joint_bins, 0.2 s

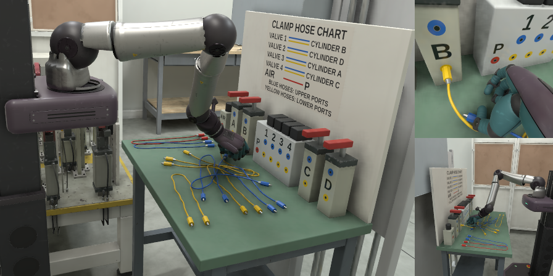R joints 31 82 42 102 27 -53 -15, 603 39 875, 32 34 -88, 72 -69 0, 11, tips 17 29 106, 18 66 108, 7 44 74, -10 40 66, -21 39 60. Torso joints 846. Base. Camera -162 -1027 1393, 49 81 -33, 86 -50 7

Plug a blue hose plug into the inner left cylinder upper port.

123 131 128 131 127 120 131 30 128 128 128 128 128 128 128 128 128 128 128 128 128 128 128 128 128 128 128
